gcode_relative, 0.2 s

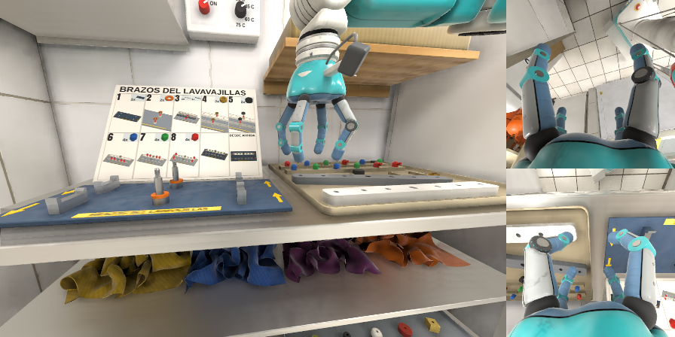R 335 -290 95, 3 -4 -100, 96 29 2, 68, tips 0 -41 123, 41 0 123, 0 41 123, -41 0 123. L 296 340 127, -1 0 -100, 0 -100 0, 126, tips 0 73 123, 73 0 123, 0 -73 123, -73 0 123. Base. Head -34 12. Camera 155 -52 123, 81 -55 -20, -56 -83 0

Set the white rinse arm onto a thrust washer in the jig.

T1 G91 G1 X-20.4 Y-40.1 Z-4.9 A0.7 B0.7 C0.4 S68.3
